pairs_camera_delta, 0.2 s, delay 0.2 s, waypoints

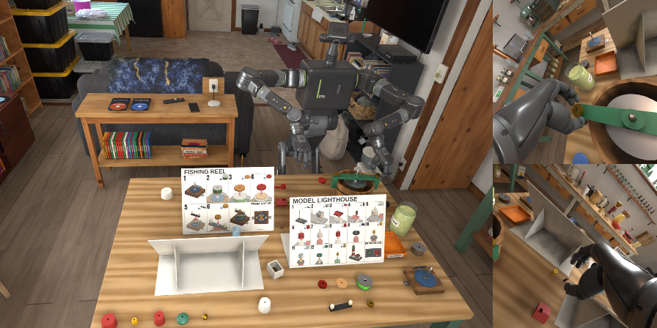R 259 -3 1535, -3 88 47, 25 46 -85, 41, tips 15 19 124, 24 75 125, 6 75 125, -10 40 66, -21 40 59. L 645 48 1629, -6 82 57, -59 -49 64, 33, tips 15 -23 125, 24 -70 126, 6 -71 125, -10 -40 66, -21 -39 59. Base. Camera 1161, 6 -81 -58

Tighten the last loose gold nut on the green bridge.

R: position x=+1 y=+0 z=+0 grip=+1 thumb thumb_x=+0 thumb_y=+0 thumb_z=+0 index index_x=+0 index_y=+0 index_z=+0 middle middle_x=-1 middle_y=+0 middle_z=+0 ring ring_x=+0 ring_y=+0 ring_z=+0 little little_x=+0 little_y=+0 little_z=+0 | L: position x=+1 y=+0 z=+0 rotation rx=+3.6 ry=-41.8 rz=-30.7 grip=+1 thumb thumb_x=+0 thumb_y=+0 thumb_z=+0 index index_x=+0 index_y=+0 index_z=+0 middle middle_x=+0 middle_y=+1 middle_z=+0 ring ring_x=+0 ring_y=+0 ring_z=+0 little little_x=+0 little_y=+0 little_z=+1 | base forward=+0 left=+1 turn_left=+0.0
